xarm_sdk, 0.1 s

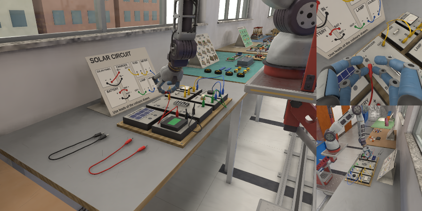R 645 107 138, 53 -36 -77, -66 -75 -10, 22, tips 18 -20 130, 18 18 128, -18 14 146, -18 -9 143. Base. Camera 132 953 451, 50 -78 -37, -84 -54 -1
arm.set_servo_cartesian([645.1, 106.8, 137.7, -172.6, -39.0, -45.9])
arm.set_gripper_position(149)
arm.move_thumb(18.4, -19.8, 130.5)
arm.move_index(18.4, 18.3, 128.1)
arm.move_middle(-18.4, 13.9, 146.2)
arm.move_ring(-18.4, -8.8, 143.3)
base.move(0.0, 0.0, 0.0)

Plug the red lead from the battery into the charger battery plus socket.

arm.set_servo_cartesian([619.1, 116.1, 154.6, -170.7, -29.1, -44.5])
arm.move_thumb(18.4, -20.5, 130.3)
arm.move_index(18.4, 17.4, 127.9)
arm.move_middle(-20.4, 4.3, 142.4)
arm.move_ring(-18.4, -1.9, 140.4)
